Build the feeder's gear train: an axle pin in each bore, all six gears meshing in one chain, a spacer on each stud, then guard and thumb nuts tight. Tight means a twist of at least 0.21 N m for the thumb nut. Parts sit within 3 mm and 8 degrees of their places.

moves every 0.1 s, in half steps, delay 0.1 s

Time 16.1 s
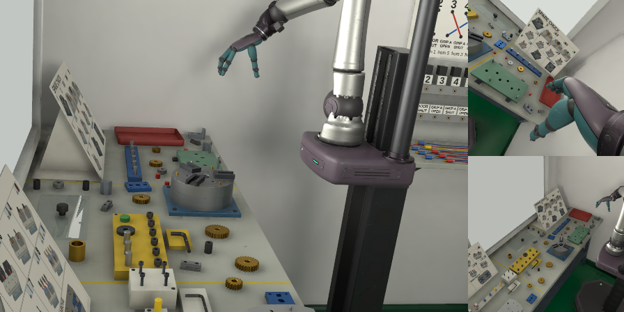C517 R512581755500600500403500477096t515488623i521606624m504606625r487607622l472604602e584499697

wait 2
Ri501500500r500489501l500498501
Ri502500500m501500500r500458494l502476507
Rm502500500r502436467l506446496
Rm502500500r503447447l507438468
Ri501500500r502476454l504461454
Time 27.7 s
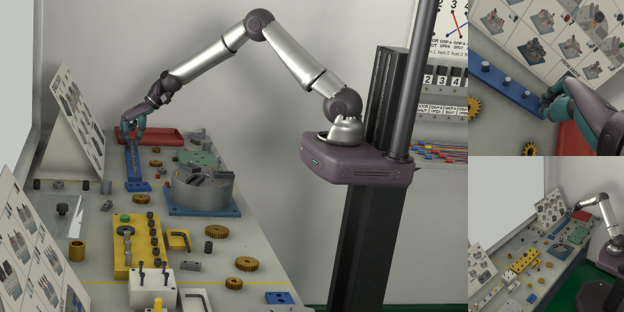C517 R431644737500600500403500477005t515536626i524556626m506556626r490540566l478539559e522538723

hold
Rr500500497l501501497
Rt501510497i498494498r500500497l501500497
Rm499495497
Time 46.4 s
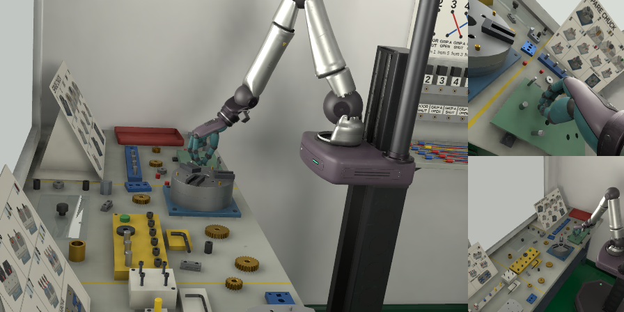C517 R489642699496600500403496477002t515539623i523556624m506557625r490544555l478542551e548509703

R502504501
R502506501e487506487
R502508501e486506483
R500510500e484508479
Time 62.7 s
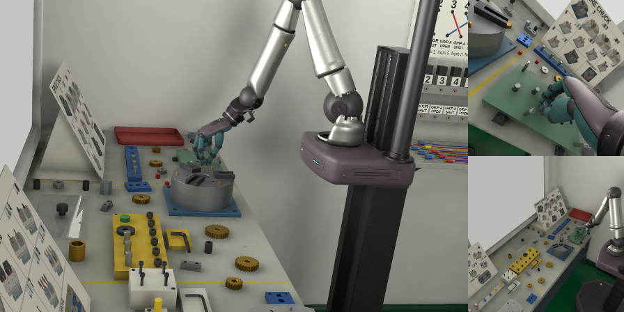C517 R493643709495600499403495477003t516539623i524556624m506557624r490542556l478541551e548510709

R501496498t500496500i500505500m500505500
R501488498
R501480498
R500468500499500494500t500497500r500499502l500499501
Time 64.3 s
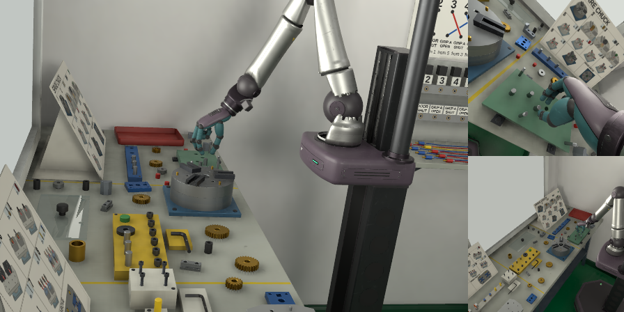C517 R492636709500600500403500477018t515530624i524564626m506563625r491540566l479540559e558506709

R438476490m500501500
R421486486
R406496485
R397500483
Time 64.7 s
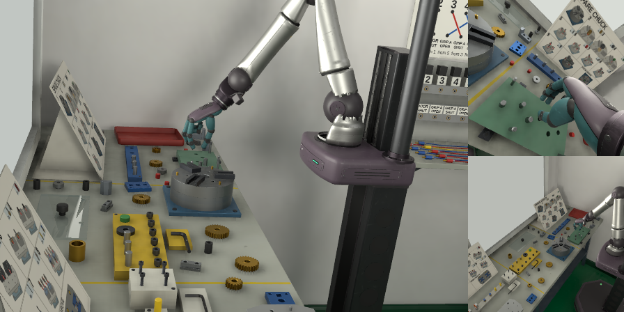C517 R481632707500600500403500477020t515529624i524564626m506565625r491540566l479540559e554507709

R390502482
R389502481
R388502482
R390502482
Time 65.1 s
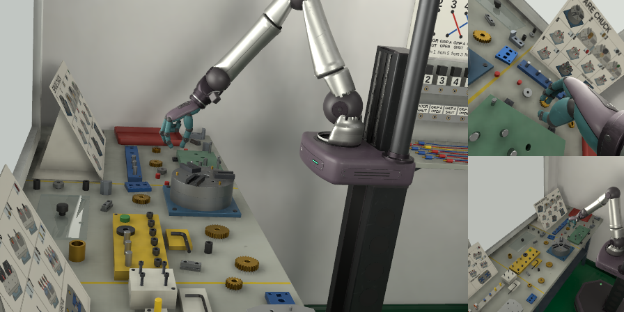C517 R464632705500600500403500477020t515529624i524564626m506565625r491540566l479540559e542513705

R390504482
R399514484m500499500
R411526486
R432540488500500500500t500501500i500499500
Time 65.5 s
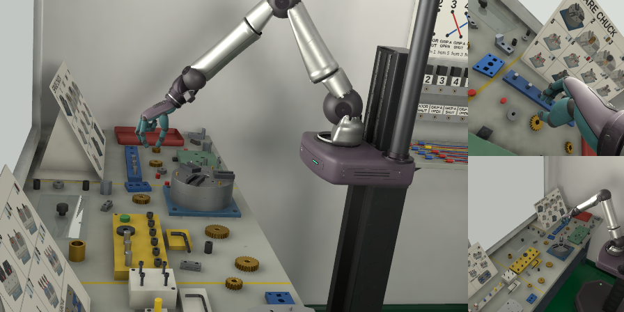C517 R446634702500600500403500477020t515529624i524564626m506564625r491540566l479540559e531520698

R455546491m500499500
R475546495
R488540498
R497528500
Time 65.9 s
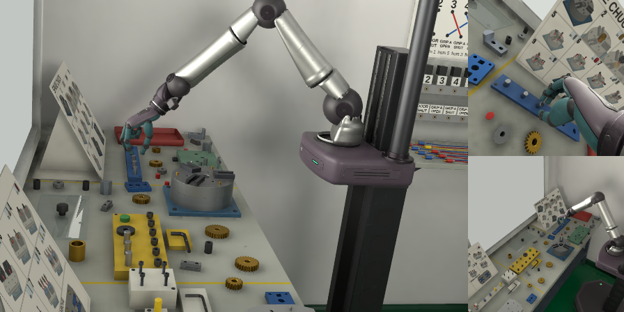C517 R439640700501600500403501477018t515530624i524563626m506563625r491540566l479540559e525526698

R500516500
hold
hold
hold
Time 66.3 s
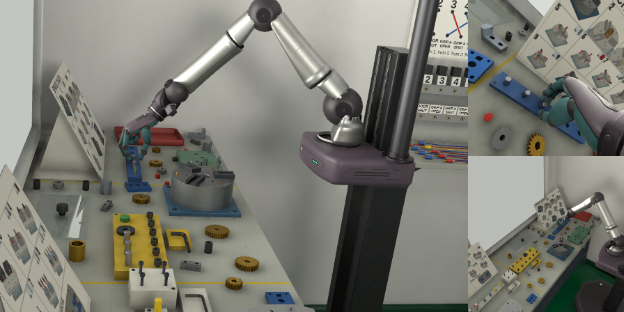C517 R438644700500600500403500477018t515530624i524563626m506563625r491540566l479540559e523528701

hold
Rt500502500i500498500m500499500
Rt501507498i499496499m500497499r500500499l500500499
Rt500502500i500498500m500499500r499500500l500499500
Rt501506498i499497499m500496499r500500499l500500499
Rt500499500i501500500m500499500r500500501l500500501
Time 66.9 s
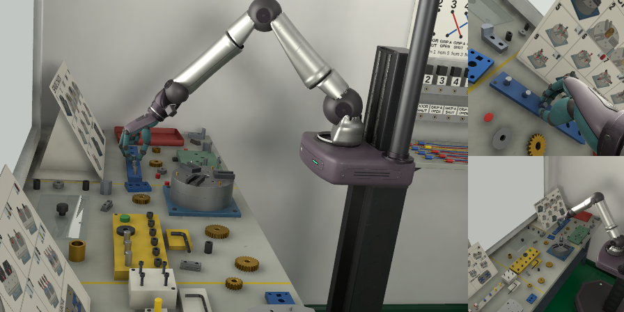C517 R438644700500600500403500477011t516534623i523560625m506561625r490540566l479539559e523528701

Rt500505499i500497499m500497499r500500499l500500499
Rt500509497i499495498m500496498r500500497l500500497
Rt501511497i499494498m500495498l501500497
Rt500497501i500502501m500501501r500500501l500500501
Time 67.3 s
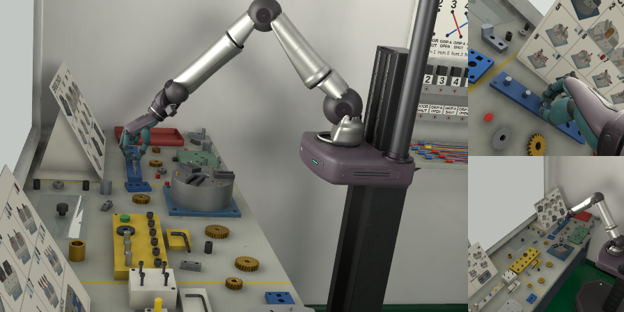C517 R438644700500600500403500477006t516538623i523558624m506559624r490540565l479539558e523528701

Rt500501500i500500501m500498500r500500501l500500502
Rt500506498i499497499m500496498r500501498l500501499
Rt500507498r500500497
Rr500500497
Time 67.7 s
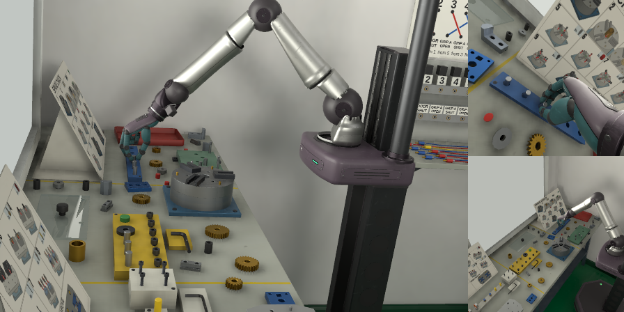C517 R438644700500600500403500477006t516538623i523558625m506558624r490540564l479539558e523528701

Ri500498499r500500497l500501498
Rt500507498i500497499m499496499l500501498
Ri500496499r500500497l500501498
Rt500508497r500501497l500501498
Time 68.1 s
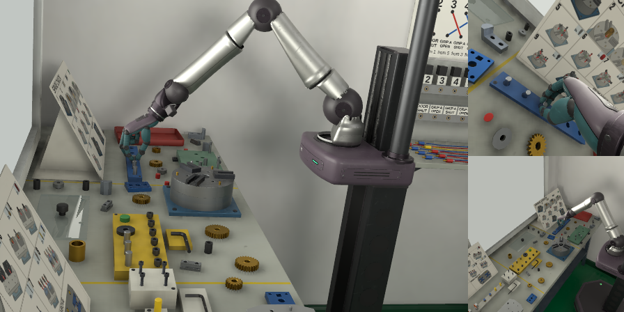C517 R438644700500600500403500477004t516538623i523558624m506558624r490540560l479541555e523528701

Rm500495498l500501498
Rt500508497i499496499m500494498l500501498
Rr499501499l500500498
R503498500
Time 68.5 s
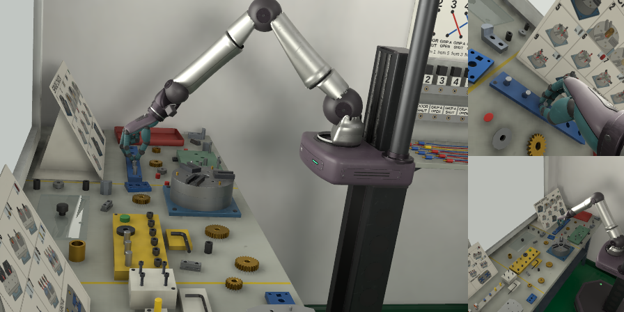C517 R438644700500600500403500477003t516539623i524557624m506558624r490541557l478542552e523528701

R503494500
R503490500t500509497r500501499
R502486501
R502484501
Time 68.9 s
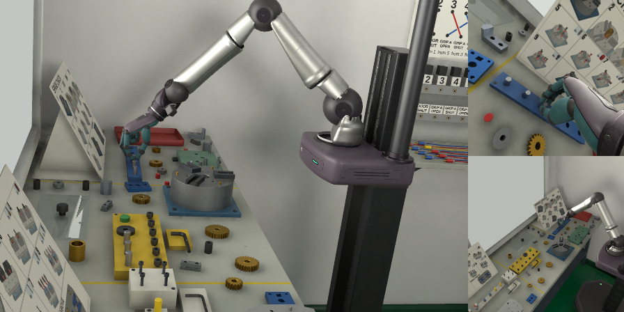C517 R438644700500600500403500477003t516539623i523557625m506557625r490542556l478542551e524528700

R502484501
R502482501
R503476500
R504468501
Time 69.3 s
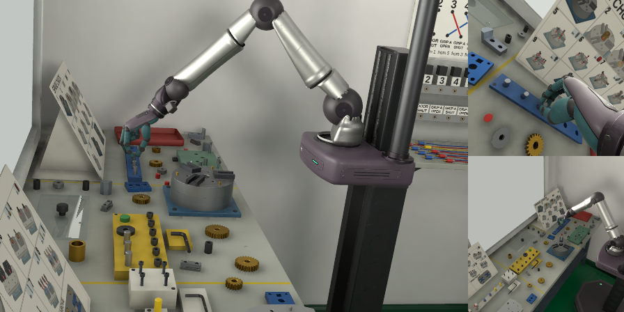C517 R438642700500600500403500477003t516539623i523557625m506558625r490543556l478542551e525526699

R513460503
R526452509e531468481
R547444515
R566444524i499495499m500493497
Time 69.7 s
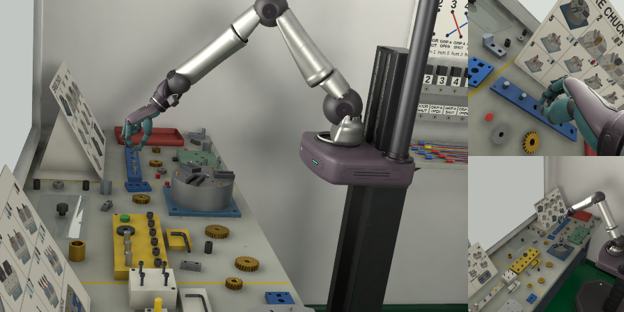C517 R439636701500600500403500477003t516539623i523557625m506558625r490543556l478542551e528523697

R585456529
R601472534
R610488536
R614496537
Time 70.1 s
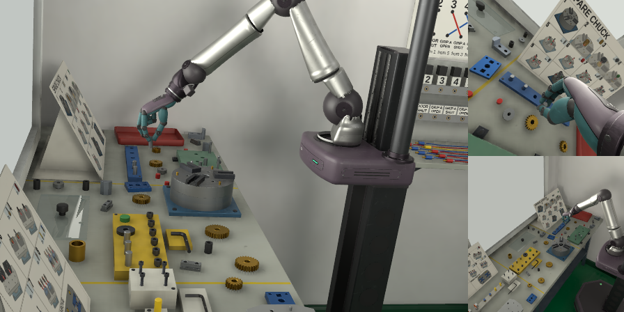C517 R451628705500600500403500477002t516539623i523556625m506557625r490543556l478542551e538515699

R616500539
R616500536e568470525
R611506535
R602514530
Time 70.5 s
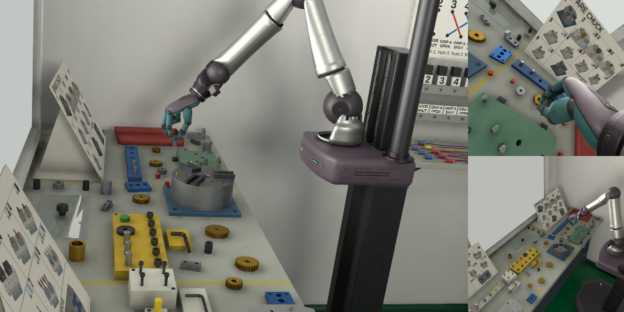C517 R470628711500600500403500477002t516539623i523556625m506557625r490543556l478542551e550508705

R584526528
R563536521
R541540513
R522536508
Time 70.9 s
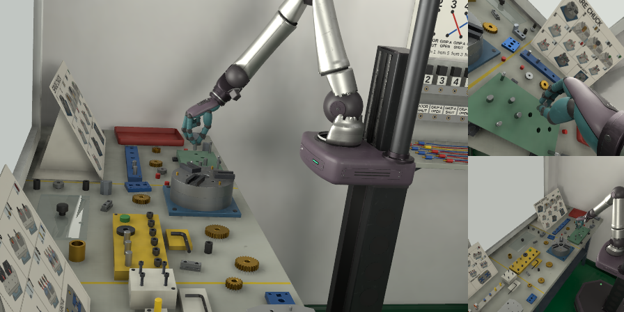C517 R485632716500600500403500477002t516539623i523556625m506557625r490543556l478542551e556507710

R510524503
hold
Rt499510497
hold
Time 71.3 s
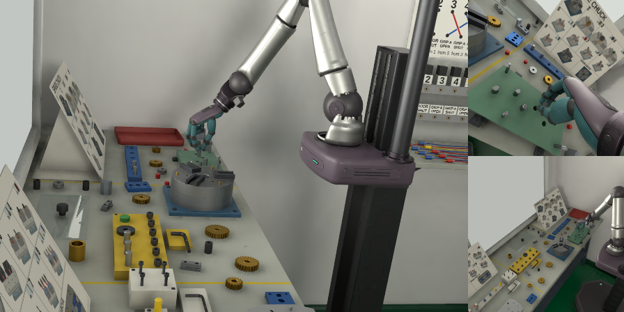C517 R486636716500600500403500477002t516539623i523556625m506557625r490543556l478542551e554508712

R503500500
hold
hold
hold
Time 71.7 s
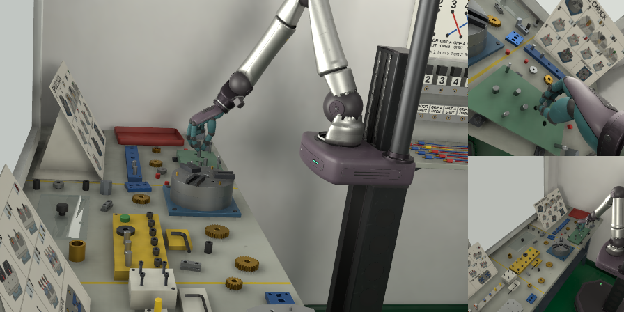C517 R487636716500600500403500477002t516539623i523556625m506557625r490543556l478542551e554508712

R502502501500500503500
R502506501498500506500
R503512500498500509500
R502514501498500509500
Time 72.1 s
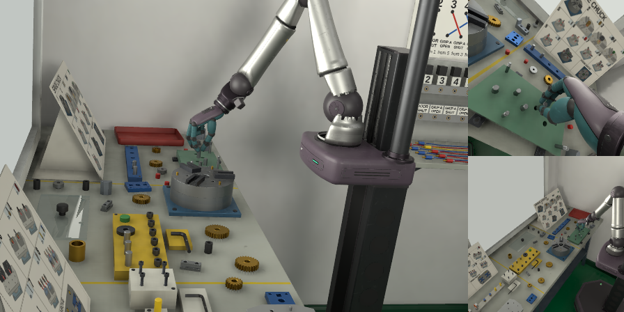C517 R486637716498600499403498477002t516539623i523556625m506557625r490543556l478542551e553509713

R502516501499500507500
R500516500
R500514500
R500514500
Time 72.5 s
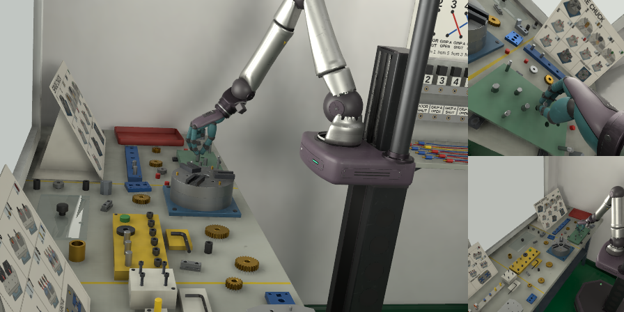C517 R486640716495600499403495477002t516539623i523556625m506557625r490543556l478542551e551510714

R502512501
R502512501
R502510501
R502510501
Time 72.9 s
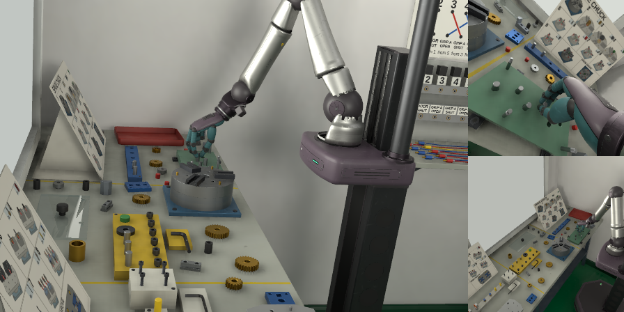C517 R486642716495600499403495477002t516539623i523556625m506557625r490543556l478542551e549511715

R502510501
R502510501
hold
hold
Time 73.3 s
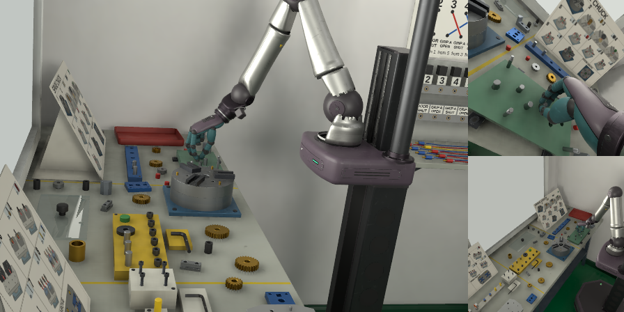C517 R486643716495600499403495477002t516539623i523556625m506557625r490543556l478542551e547512715

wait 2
Rt499505498i500498499m500496498
R500500500t500501500i500501500m500500501
Rt500498500i500502500m500502500
R501496498t500496500i500505500m500505500
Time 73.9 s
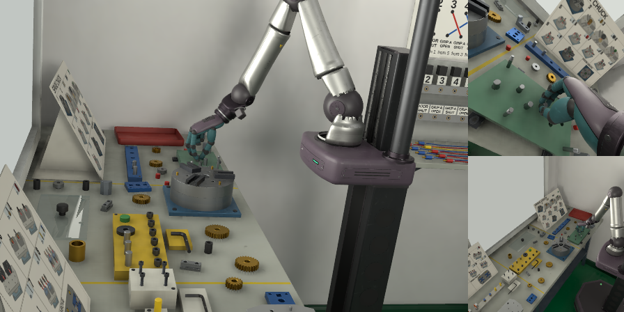C517 R486644716495600499403494477003t516538623i524556625m506557625r490543556l478542551e547512715

R501488498
R503478500
R503468500499500494500t500498500i500502500r500499502l500499502
R502462501502500488500t500497501r500499504l500499503
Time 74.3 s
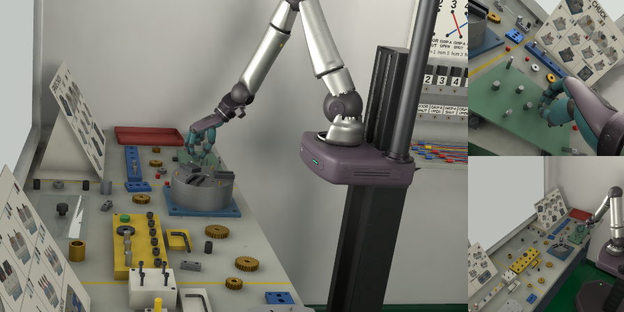C517 R486642716495600499403495477011t516535623i524561625m506562625r490543556l478542551e548512715

R499468502m500501501r500497505l501498506
R499480502t500497501i500501501r500499506l500499504e521490499
Rr500500504
R502496501r500500504l500500502
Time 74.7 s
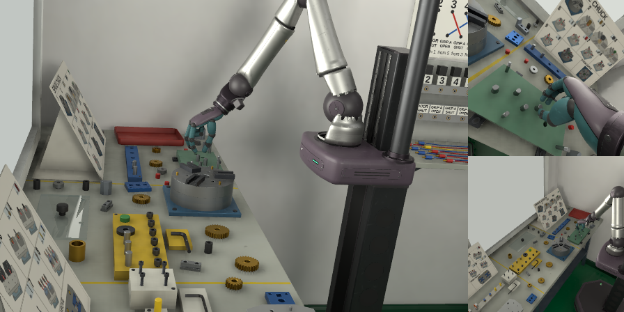C517 R486637716499600500403499477016t515532624i524562625m506563625r490540561l478540556e553509713

Rr500500502
Rr500500502
Rl501500501
R500494500t500499500i500501500m500501500r500500501
R498484499l500500501
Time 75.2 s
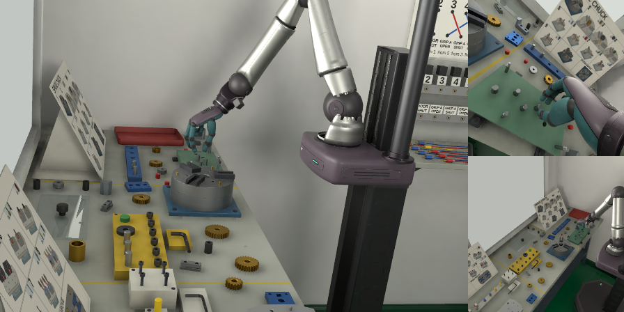C517 R486637716500600500403500477017t515531624i524563626m506563626r490541565l478540558e554509714

R491474492t500498500m500502500
R477468484l500499501
R456470471
R437480461
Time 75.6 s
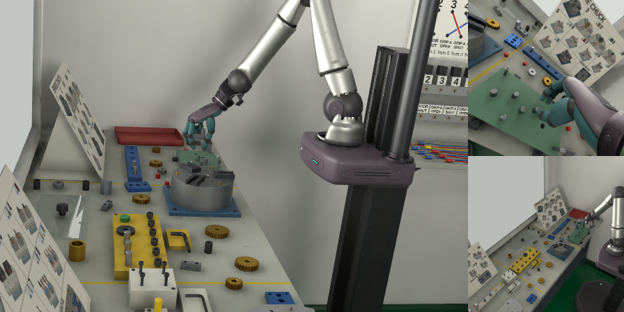C517 R485634715500600500403500477020t515529624i524564626m506565626r490540566l478540559e555508712

R420490449
R406500441
R399504434
R394504433
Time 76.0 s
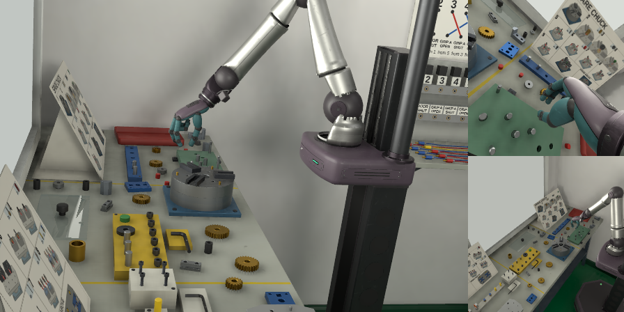C517 R473632708500600500403500477020t515529624i524564626m506565626r490540566l478539559e550509708

R393502432
R393502432
R399510434t500501500m500499500
R409522440
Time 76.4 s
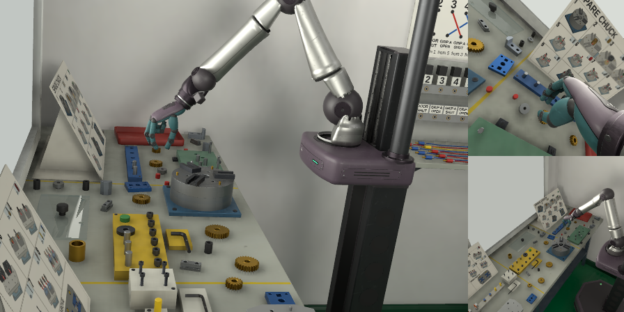C517 R453633696500600500403500477020t515529624i524564626m506565626r490540566l478539559e536516697

R429536451i500499500
R450548466
R471550479
R486544491
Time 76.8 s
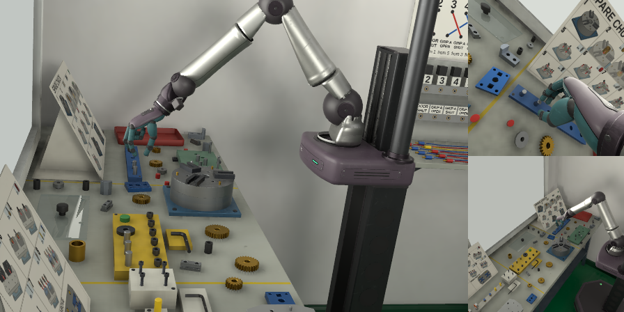C517 R442638689500600500403500477019t515530624i524563626m506564626r490540566l478539559e529522692

R496532499
hold
hold
hold
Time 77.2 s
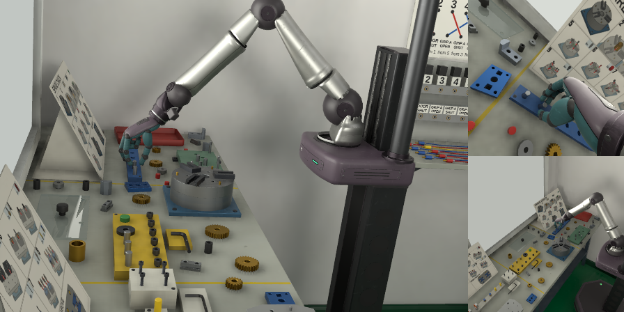C517 R440644688500600500403500477019t515530624i524563626m506564626r490540566l478539559e525526696

hold
Rt500504500i500496500m500496500
Rt500505499i500496499m500497499
Rt500504500m500496500
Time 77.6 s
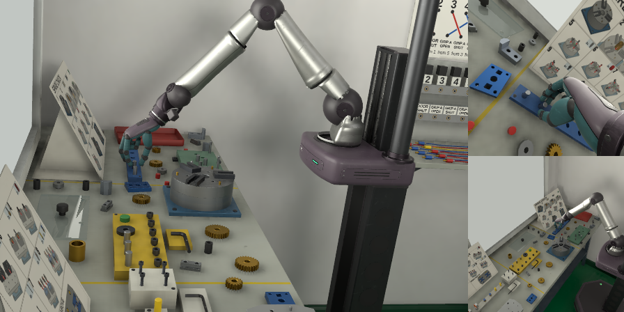C517 R440644688500600500403500477015t515531624i524561626m506562626r490540566l478539559e525526696

R504498501t500504499i500497499m500497499
Rt500503500i500496500m500496500
Rt500503500m500495500
Rt500503500i500496500
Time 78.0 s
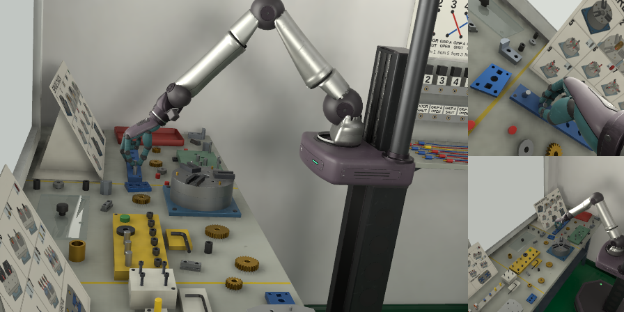C517 R440644688500600500403500477007t515536624i524557625m506558625r490540566l478539559e525526696

Rt500498500i500497500m500501500
Rt500504498i499499499m500498498
Rt501510496i499497498m500495497r500500497l501501498
Rt501513496i499497498
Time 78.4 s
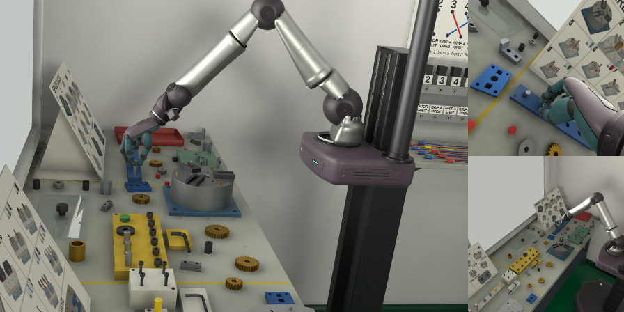C517 R440644688500600500403500477005t516536623i524555625m506557625r490540565l479539559e525526696

Rt500508498i499497499m500496498r500500497l501501497
Rr500500497
Ri499496499m500495498r500500497l500500498
Rr500500497l500500498
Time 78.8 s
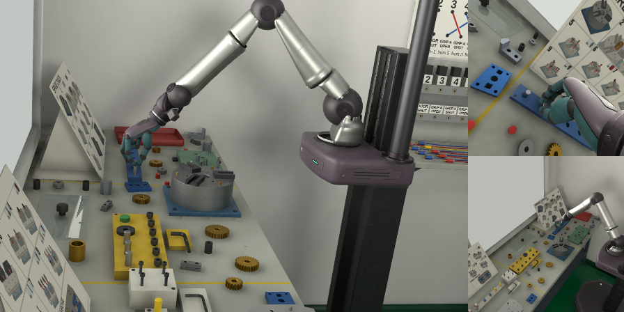C517 R440644688500600500403500477004t516538624i523556625m506557625r490540562l479540556e525526696

hold
Rr500501497l500501498
R502496501
R503492500
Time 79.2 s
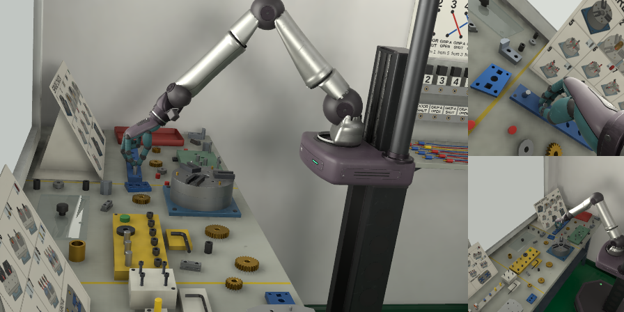C517 R440644688500600500403500477004t516537624i524555625m506557625r490541559l479541554e525526696

R503488500i499497499r500501498l500501498
R503486500
R502486501
R502484501r499501499l500500499
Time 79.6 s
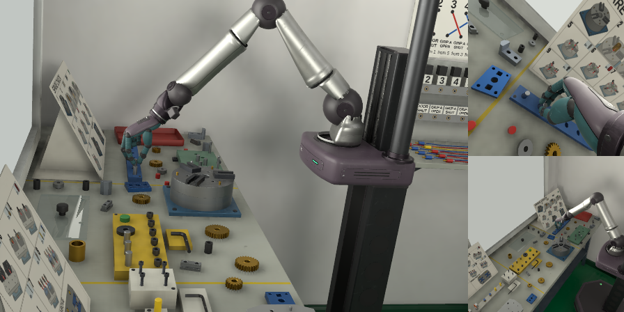C517 R441643688500600500403500477004t516537624i523555625m506557625r490542557l478542552e525525695

R502480501
R502472501e511488468
R506464505e518482468
R515454513e528474476
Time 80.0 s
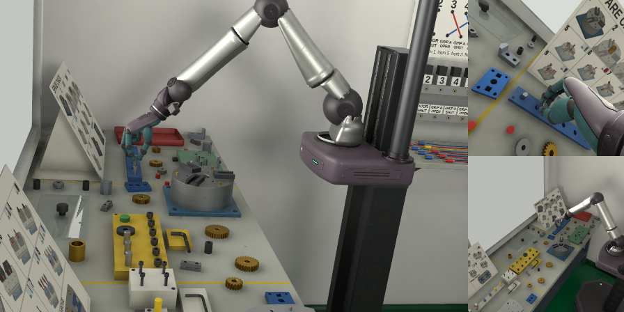C517 R441639688500600500403500477004t516537624i523555625m506557625r490542556l478542551e527523691

R532448524e541464495
R549442538e553456508
R568450553e561454524
R583466566e562456541
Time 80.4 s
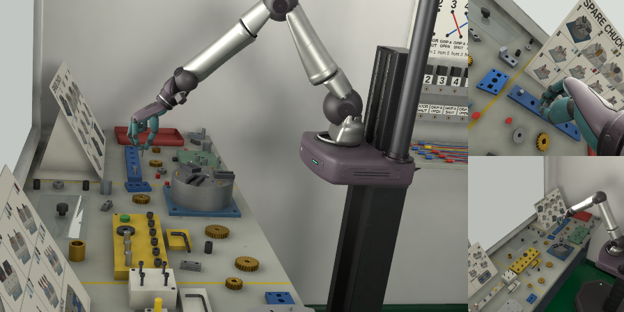C517 R445631692499600500403499477004t516537624i523555625m506557625r490542556l478542551e533519691

R594482572e560460553
R598492576e559466557
R600496577
R600498577
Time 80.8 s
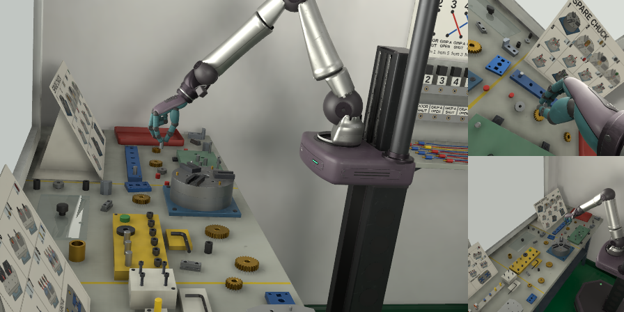C517 R460628703499600500403499477004t516537624i523555625m506557625r490542556l478542551e543512699

R598500579
R598500579
R597504577
R591508572
